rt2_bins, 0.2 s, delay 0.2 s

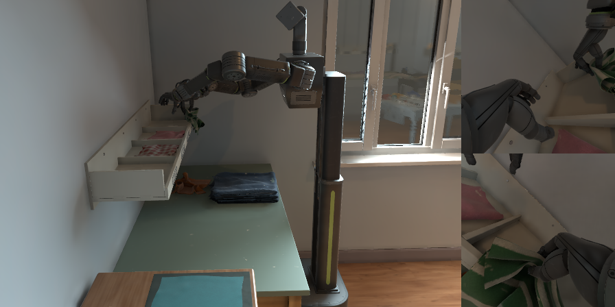R 620 -184 412, 22 1 -98, 97 5 22, 0, tips 14 30 105, 20 42 106, 5 41 106, -10 38 102, -24 87 86. L 673 6 478, 32 -38 -87, -55 67 -50, 56, tips 13 -5 104, 18 -74 105, 3 -74 105, -11 -74 102, -24 -76 91. Base. Camera 359 1938 867, 1 -95 -31, -100 -1 -2

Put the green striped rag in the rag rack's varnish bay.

0 137 128 126 127 130 128 255 128 128 128 128 128 128 128 128 128 128 128 128 128 128 128 128 128 128 128 128 128 77 128 128 128 128 128 128 128 128 128 128 128 128 128 128 128 128 128 128
